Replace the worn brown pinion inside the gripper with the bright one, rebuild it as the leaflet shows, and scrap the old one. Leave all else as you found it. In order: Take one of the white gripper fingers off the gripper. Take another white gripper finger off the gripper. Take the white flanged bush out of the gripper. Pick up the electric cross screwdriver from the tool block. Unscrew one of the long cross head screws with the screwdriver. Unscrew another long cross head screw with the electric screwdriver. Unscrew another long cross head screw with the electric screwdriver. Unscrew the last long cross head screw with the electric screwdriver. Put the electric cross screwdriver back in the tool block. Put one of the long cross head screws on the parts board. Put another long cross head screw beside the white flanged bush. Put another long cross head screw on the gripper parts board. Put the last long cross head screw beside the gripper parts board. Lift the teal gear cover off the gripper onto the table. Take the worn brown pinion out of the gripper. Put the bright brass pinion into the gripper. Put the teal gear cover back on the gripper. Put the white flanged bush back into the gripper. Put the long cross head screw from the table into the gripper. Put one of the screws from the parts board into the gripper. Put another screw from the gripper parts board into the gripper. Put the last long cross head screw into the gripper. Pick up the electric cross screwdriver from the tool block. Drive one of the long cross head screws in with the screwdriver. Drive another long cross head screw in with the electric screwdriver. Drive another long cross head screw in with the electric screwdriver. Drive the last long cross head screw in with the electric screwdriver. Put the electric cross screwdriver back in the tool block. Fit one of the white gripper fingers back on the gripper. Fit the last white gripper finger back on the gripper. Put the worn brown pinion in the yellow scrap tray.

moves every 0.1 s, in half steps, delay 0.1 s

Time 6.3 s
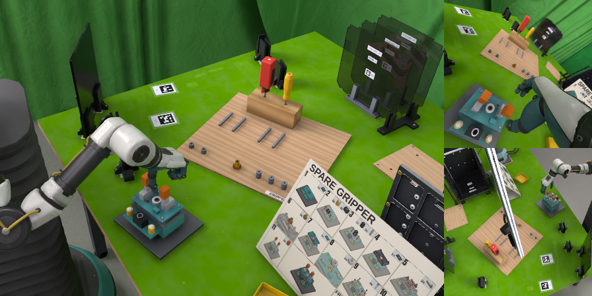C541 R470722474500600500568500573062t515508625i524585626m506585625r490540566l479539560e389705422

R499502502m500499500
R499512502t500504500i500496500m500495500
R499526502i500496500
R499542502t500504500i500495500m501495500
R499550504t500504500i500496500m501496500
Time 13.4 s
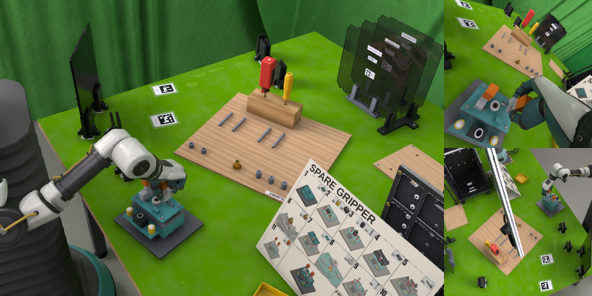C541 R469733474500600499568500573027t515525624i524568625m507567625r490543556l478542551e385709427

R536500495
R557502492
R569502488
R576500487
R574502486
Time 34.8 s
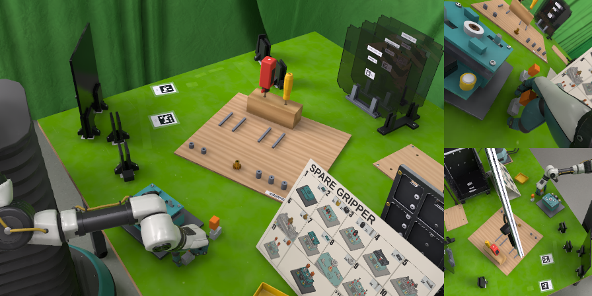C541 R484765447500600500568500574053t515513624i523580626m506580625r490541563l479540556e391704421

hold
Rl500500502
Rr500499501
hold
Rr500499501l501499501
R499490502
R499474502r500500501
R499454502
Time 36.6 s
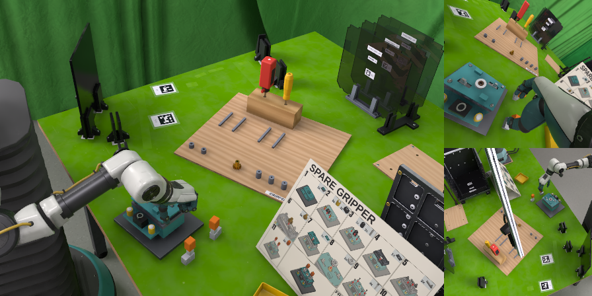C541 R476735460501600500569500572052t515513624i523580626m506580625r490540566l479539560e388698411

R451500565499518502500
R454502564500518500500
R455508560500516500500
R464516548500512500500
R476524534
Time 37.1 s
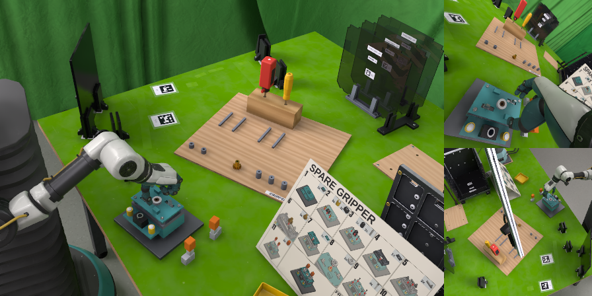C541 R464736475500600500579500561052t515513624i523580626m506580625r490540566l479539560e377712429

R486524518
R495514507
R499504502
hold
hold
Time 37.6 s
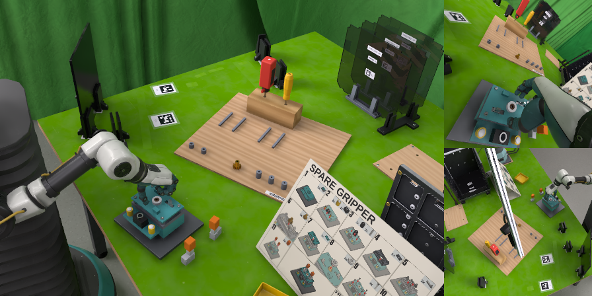C541 R462741478500600500580500560052t515513624i523580626m506580625r490540566l479539560e372716438

R499498504t500504500i500497500m500497500
R499502504t500505500i500495500m500495500
R501506503t500505500i500495500m500495500
R501506503t500504500i500495500m500495500
R501504503i500498500m500499500
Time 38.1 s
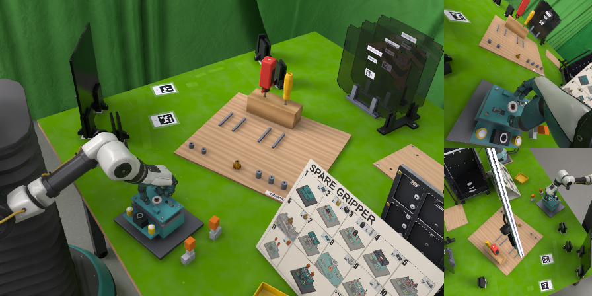C541 R462742478500600500580500560043t515518624i523576626m506575625r490540566l479539560e372716438

R499502502t501511498i500494499m500495499r500500498l500501498
Rt500504499i500497499m500498499r500500499l500500499
Rt501510498i500494499m500494499r500500498l500500498
Rt500495501i500502501m500502501r500500501l500500501
R499498502i500503501
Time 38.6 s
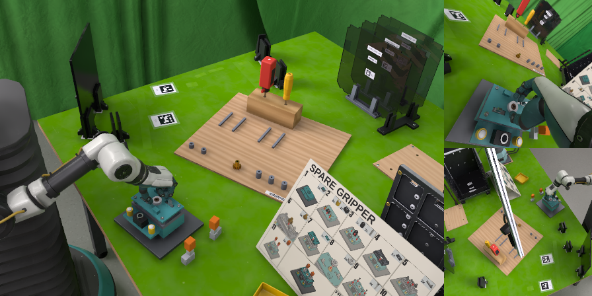C541 R462743478500600500580500560027t516527623i523569625m506570624r490540564l479539558e372716438

hold
Rm500501500
R497500501
hold
R497502503
hold
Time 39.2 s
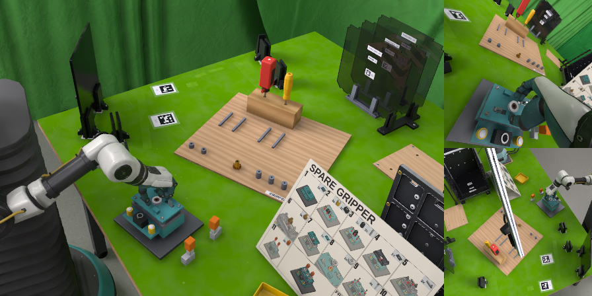C541 R462743478500600500580500560037t515521624i523573626m506573625r490540566l479539559e371716438

R499500504
hold
R499500502
R499500502
R499500502
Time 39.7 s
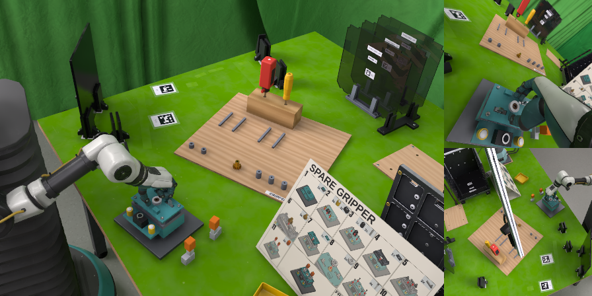C541 R462744478500600500580500560037t515521624i523573626m506573625r490540566l479539559e371717439

R499500502
R499500502
R499502502
R501502503
R499504502
R499504502
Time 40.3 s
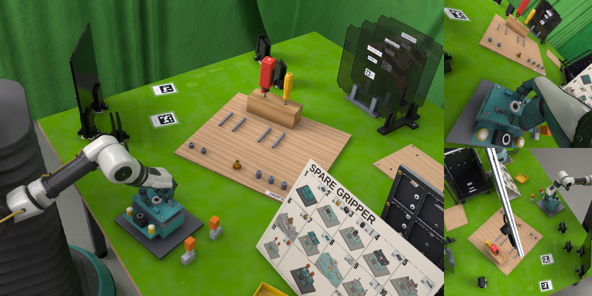C541 R462744479500600500580500560038t515520624i523573626m506573625r490540566l479539560e371717439

R499506502
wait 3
R499504497t500505500i500494500m500495500
R498502495
Rt500505500i500494500m500495500
Rt499504500i500494500m500495500
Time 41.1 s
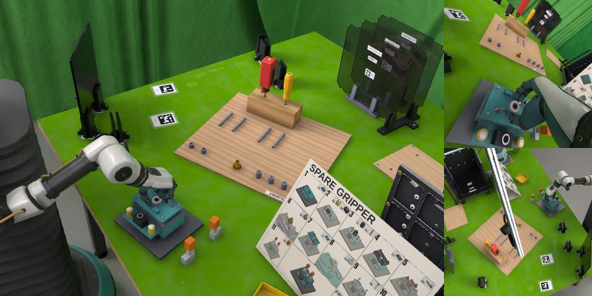C541 R462744478501600500580500560031t516523624i524569626m506569625r490540566l479539560e371716438

Rt499504500i500494500m500495500
Rt500504500i500494500m500495500
Rt500504500i500493499m500495500
Rt500504500i500493499m500495500
Rt500504500i500493500m500494500
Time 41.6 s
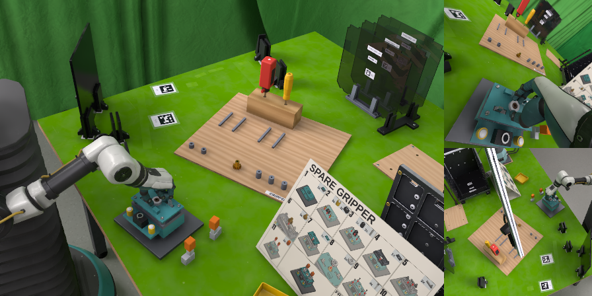C541 R462744478501600500580500560019t515528624i524562626m506563626r490540566l479539560e371716438

Rt500505500m500494500
Rt500501499i499498499m500498499
Rt501512497i498493497m500494497r500500499l500500499
Rt502522493i497488496m500489495r500500497l500500497
Rt503528490i497485495m500486494l501500497
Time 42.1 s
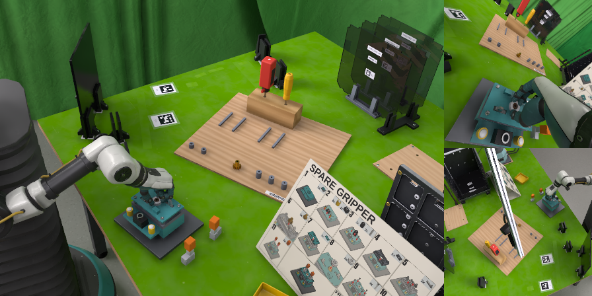C541 R462744478501600500580500560013t515530624i524557626m506559625r490540566l478539559e371716438

Rr500500497l501501497
Ri496485494r500500497
Rt499505500i498494499m500494499r500500503l501499503
Rt502505499i497494498m499495498r500500503l500499503
Rt503514495i496489496m498491495r499501500l500500501
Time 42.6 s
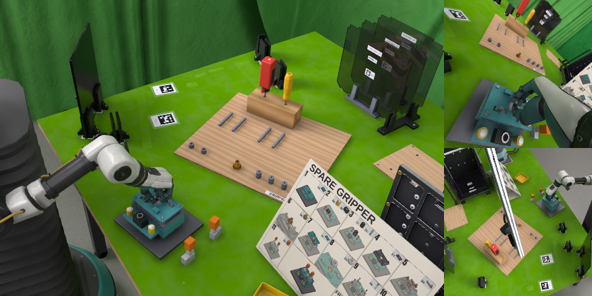C541 R462744478501600500580500560005t514536623i526556626m507557626r490540562l479540556e371716438

R499506502t501507498i498495498m499495498r500500498l500501498
R499502502t500501500i501500500m501501500
R499498502t500498500i501503500m501503501
R499492502t500495500i501505500m501505500
R499490502t500487501i501513500m501513500r500500501l500500501
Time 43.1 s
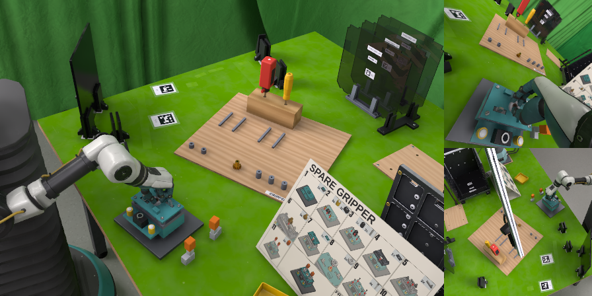C541 R462744478500600500580500560006t514536623i526557626m507557626r490540563l479540557e371716438

R499488502t501479501i499516499m500519499r500500502l500499502
R499490502t501486501i498513499r500500503
R499492502t501496500i498506499m499506499l500499502
Rm499499500l500500501
Rt500502500m500497500
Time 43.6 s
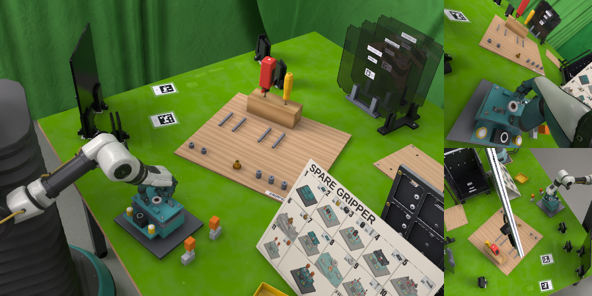C541 R462742478500600500580500560042t515518624i524574625m507577625r490540565l479539559e372716438

hold
hold
Rt500497501i499504502m499495498
Rt500487501i497515502m498481487
Rt500476500i496524500m499474471
Rt500473498i495526497m501477457
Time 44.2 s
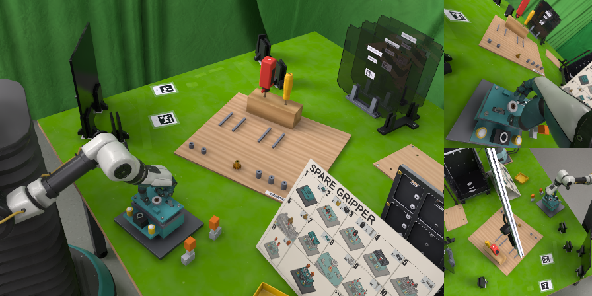C541 R462742478500600500580500560042t515516625i523580627m505566621r490540566l479539559e372716438

Rt500480497i494517496
Ri495508498
Rt500496499m500499494
Rm500500496
hold
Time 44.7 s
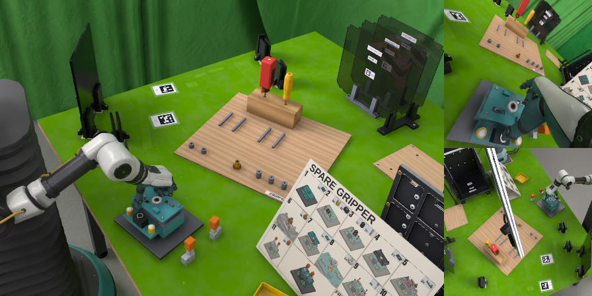C541 R462742478500600500580500560072t515488623i515606623m506543578r490540566l479539559e372716438

hold
Rt500505501i500496501m500500499
Rt500516501i500482499
Rt500516500i500483498
Rt500513496i500486492
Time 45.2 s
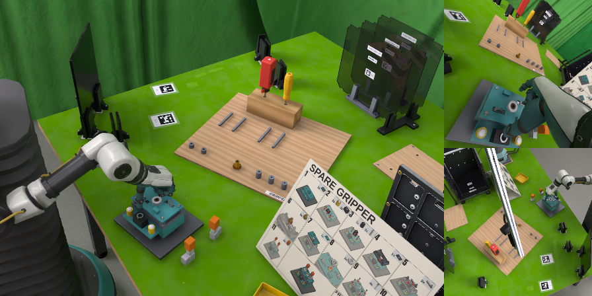C541 R462742478500600500580500560062t515494624i515599625m506543574r490540566l479539559e372716438

Rt500510490i501487484
Rt501511484i501489487
Rt501510487i501492492
Rt500507492i500498498
Rt500503497i500498499
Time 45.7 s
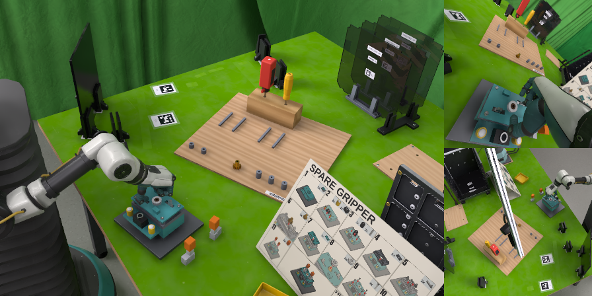C541 R462742478500600500580500560028t516517608i516575608m506543574r490540566l479539559e372716438

Rt500502499
Rt500504499i500496499m500500499
Rt500501500i500499500m500501500
Rt500504499i500496499m500500499r500501499
Rt501500500i500501500m500500501r500500501
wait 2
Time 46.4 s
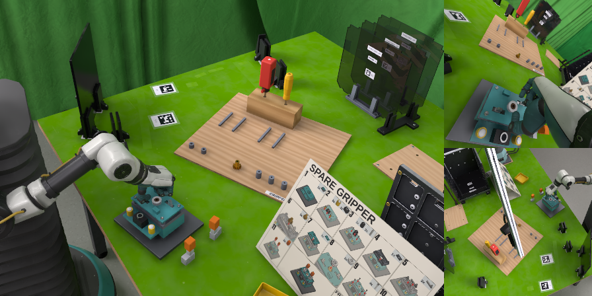C541 R462742478500600500580500560021t517522606i517572607m506544574r490540566l479539559e372716438

R499502502t500499500i500501501
R502506501
R504512501
R504514501
R503516503
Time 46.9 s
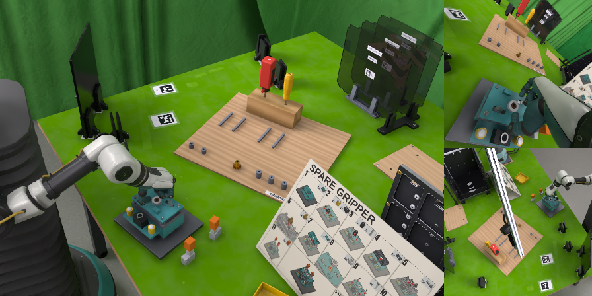C541 R462744478500600500580500560023t517520606i517573608m506544575r490540567l479539559e372716438

R501516503
R501512503
R499506502
hold
hold
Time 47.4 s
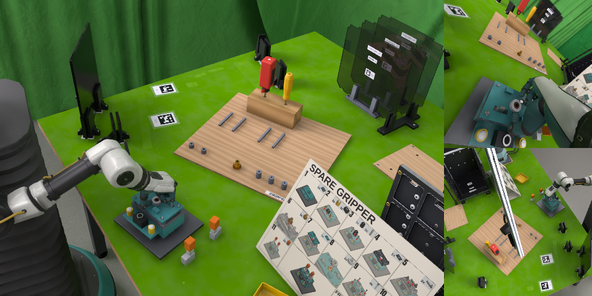C541 R463747478500600500580500560023t517520606i517573608m506544575r490540567l479539559e371717439

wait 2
R495500502
hold
R497500501
R499500502
R499502502
hold
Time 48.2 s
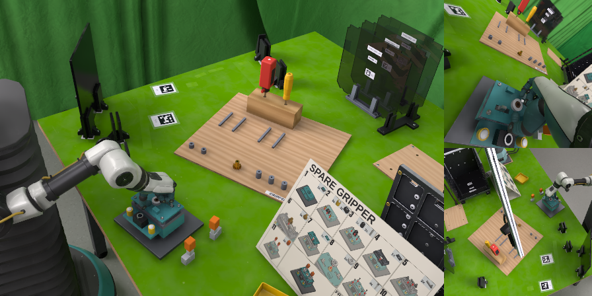C541 R462748478500600500580500560023t517520606i517573608m506544575r490540567l479539559e370717439

R497500501
R497500501
R499500502
R499502502
hold
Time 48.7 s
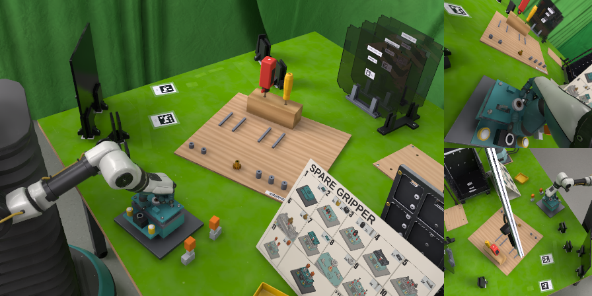C541 R462749478500600500580500560023t517520606i517573608m506544575r490540567l479539559e370717439

hold
hold
Rt500505500i500495500
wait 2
R498500499t500502500i500496500
Ri500496501
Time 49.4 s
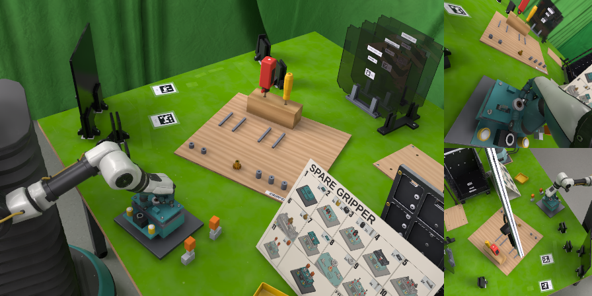C541 R462749478500600500580500560017t517525606i517568607m506544575r490540567l479539559e370717439

Rt500502500i500496501
R499500502t500503500i500496500
Rt501504500i501495500
Rt500500499i500499500m500500499r500500499
Rt500503499i500497499m500500498r500501498l500500499
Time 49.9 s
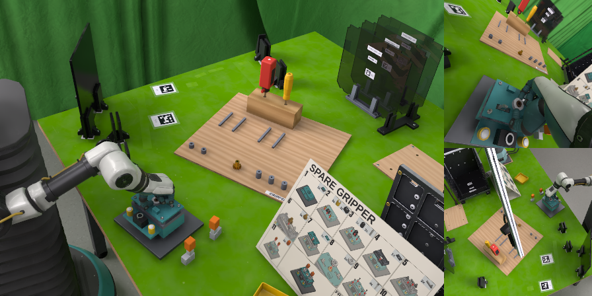C541 R462749478501600500580500560012t517527607i518564608m506544575r490540567l479539559e370717439

Rt500506497i501494497m500500497r500500497l501500497
Rm500500497r500500497
Rt500507498i501493498m500500497r500500497
Rm500500497r500500497l500500498
Rm500500497r500500497l500500498
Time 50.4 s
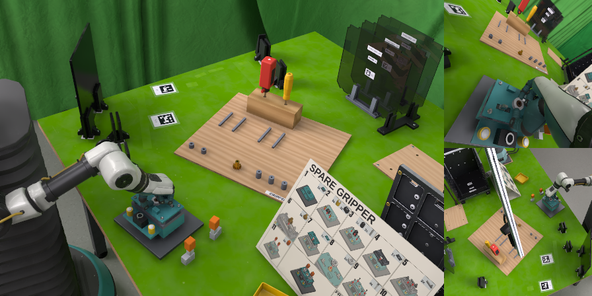C541 R462749478501600500580500560011t517528606i518564607m506544570r491540562l480539556e370717439

Rm500500497r499500497l500500498
Rm500500497r499500497l500501498
hold
Rm500500497r500501498l500501498
hold
hold
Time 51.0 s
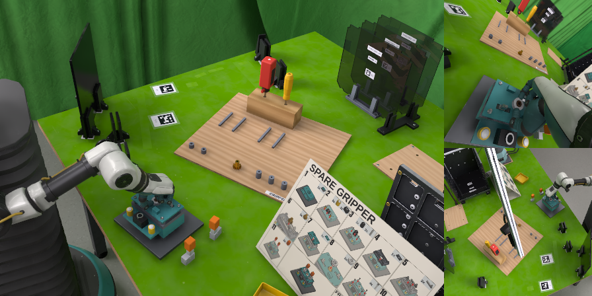C541 R462749478501600500580500560011t517528607i518564608m506544565r490540558l479540553e370717439

Rt501508496i502490496m500501498r500501499l500501499
R499498502t501509496
R499496502i502489495r500501499l500501499
Rr500501499
R499494502
R499492502
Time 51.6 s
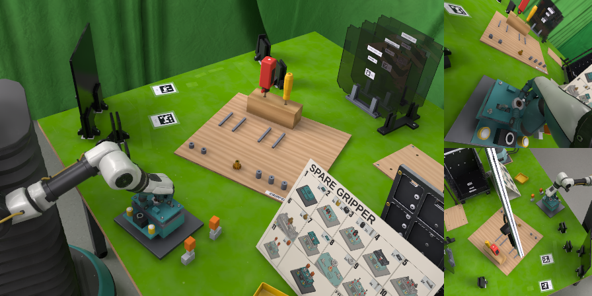C541 R462749478500600500580500560011t518529607i518564608m506545562r490542556l478542551e370717439

R499490502
R499492502
R499492502
hold
hold
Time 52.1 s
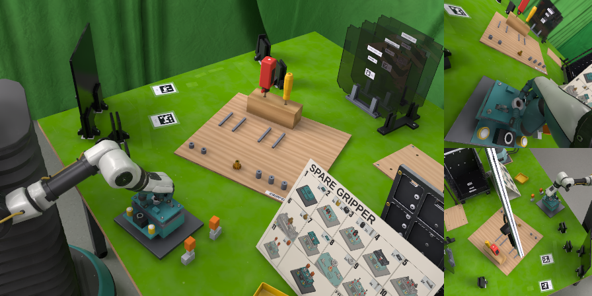C541 R462747478500600500580500560011t518529607i518564608m506545562r490542556l478542551e370717438

R499496502
hold
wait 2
R499492502
R499488502
R499482502
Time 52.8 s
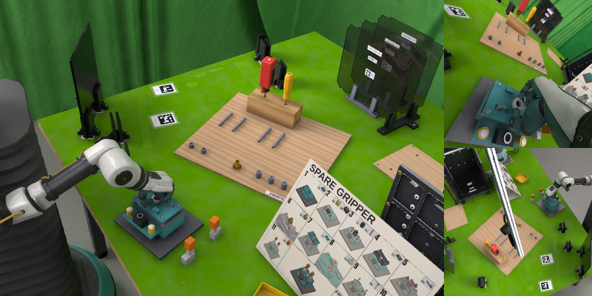C541 R462746478500600500580500560011t518529607i518564608m506545562r490542556l478542551e370716438

R497478501
R497476501
R497478501
R499480502
R501486503
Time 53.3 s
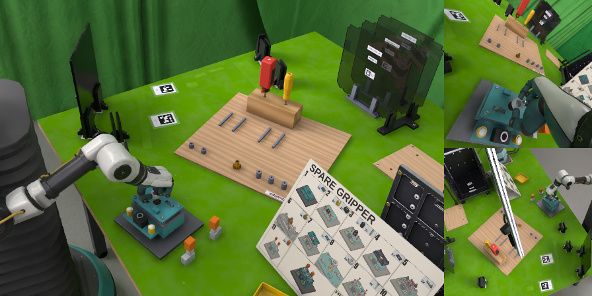C541 R462742478500600500580500560011t518529607i518564608m506545562r490542556l478542551e371716437

R501492503
hold
hold
R506496513
R516496525
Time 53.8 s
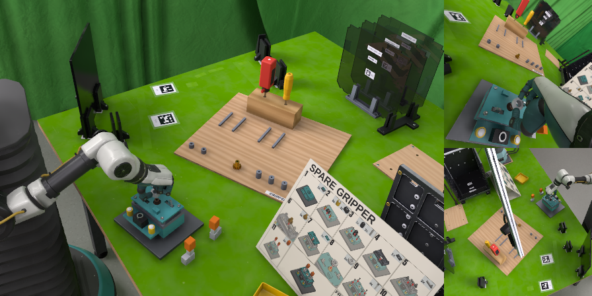C541 R462741478500600500580500560011t518529607i518564608m506545562r490542556l478542551e372716437

R528496539
R535496548
R542496553t499509496r499501500
R542498551
R540500552
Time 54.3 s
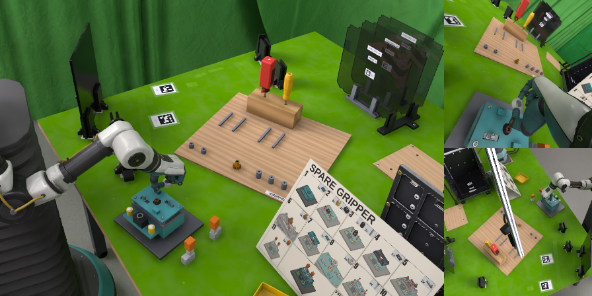C541 R470740488500600500580500560011t518529607i518564608m506545562r490543556l478542551e379717452

R537502553
R534512550
R529526541
R522542532
R517552524
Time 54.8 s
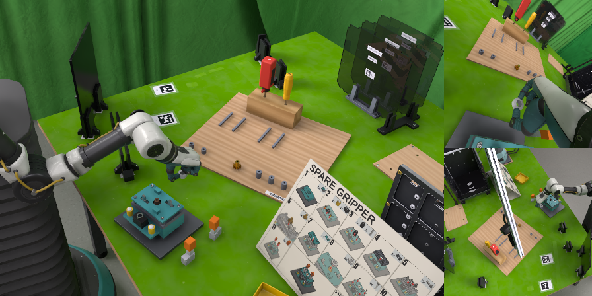C541 R479745500500600500580500560011t517529607i518564608m506545562r489543556l478542551e386715467

R508558512
R501562503
R496562499
R499556497
R498546499
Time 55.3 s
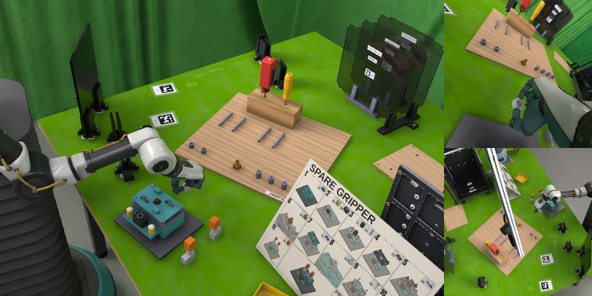C541 R481761502500600500580500560011t517529607i518564608m506545562r489543556l478542551e386715469

R500532500
R499516502
hold
hold
hold
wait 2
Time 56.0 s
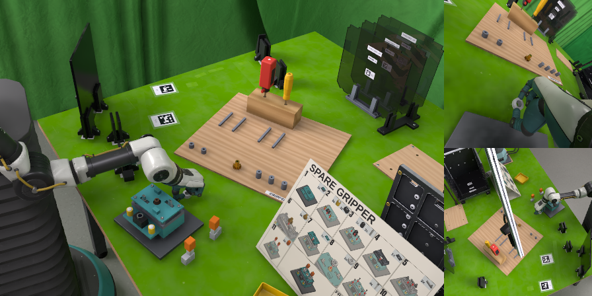C541 R481767502500600500580500560011t517529607i518564608m506545562r489543556l478542551e386715469

R497496501
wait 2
R497498501
R496500500
R495504502
R497504503
R497504503
R497502503
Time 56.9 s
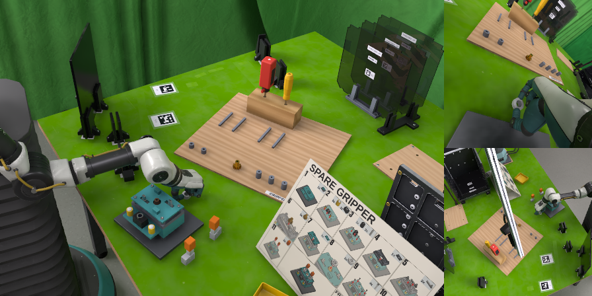C541 R481768502500600500580500560011t517529607i518564608m506545562r489543556l478542551e386715469

hold
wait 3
R499498502
hold
R499498502
R499500502
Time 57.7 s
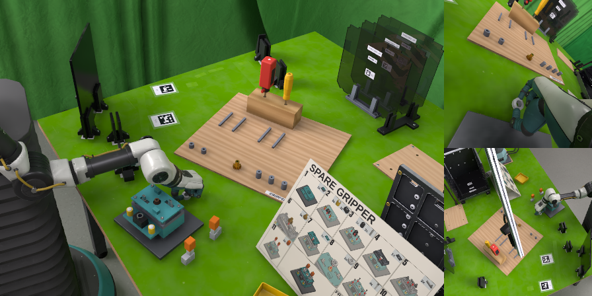C541 R481769503500600500580500560011t517529607i518564608m506545562r489543556l478542551e386715469

hold
R497500501
R497500501
hold
R497500501
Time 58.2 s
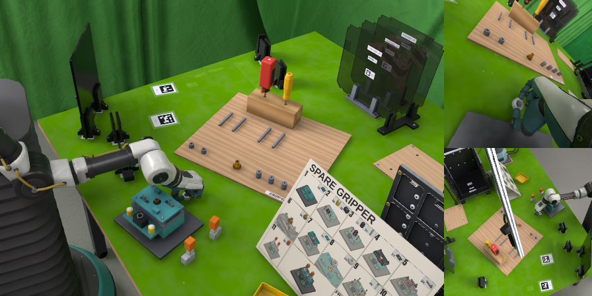C541 R481770503500600500580500560011t517529607i518564608m506545562r489543556l478542551e386715469

R497500501
R497500501
R497496501
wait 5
Rt501508497i502490496
Rt500503499i501496499
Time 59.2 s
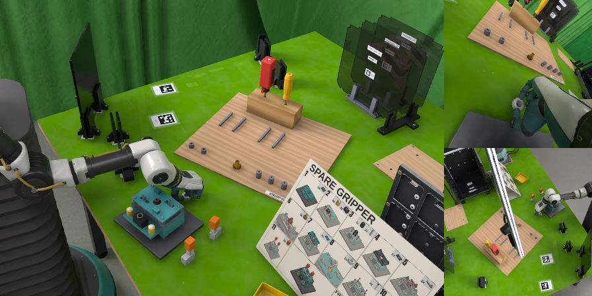C541 R481770503500600500580500560011t517529607i518564608m506545562r489543556l478542551e386715469

Rt500499500i500501500
Rt499497501i499503500
Rt499495500i499505499
Rt499491501i498509499m500499504r500498503l500499503
Rt500490501i499507500m500499506r501497504
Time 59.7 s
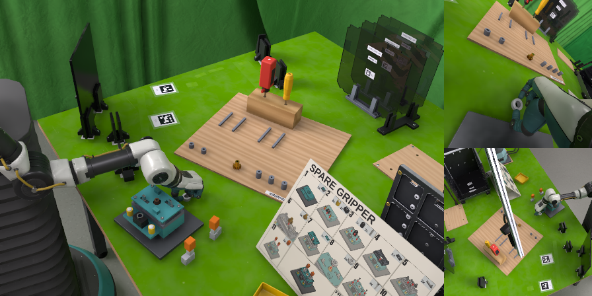C541 R481770503500600500580500560016t516525607i517568608m506545563r489543556l478542551e386715469

Rt500492500m500501507r500498506l501498506
Rt501494499i500501500m500500506r500500504
Ri500499500m500500505r500500503l500500503
Rt501498499m500499504r500500502l500500502
Rr500500502l500500502
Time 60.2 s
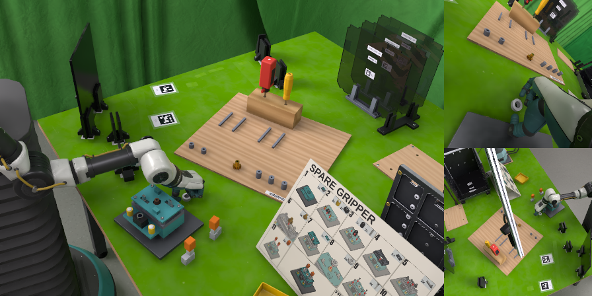C541 R481769503500600500580500560027t516517607i516574608m506544572r490540563l478540557e386715470

Rt501500499r500500502
Rr500500502
R497496501t501500499
R497486501
R500472500t501500500
R500458500t500502500
